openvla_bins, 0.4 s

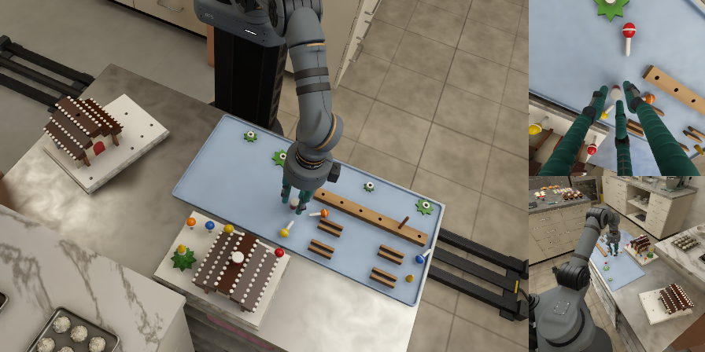R 78 63 1102, -9 52 85, 66 -60 44, 36. Base. Camera 1008, 8 -52 -85

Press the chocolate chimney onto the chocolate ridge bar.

127 128 128 128 128 128 71 128 128 128
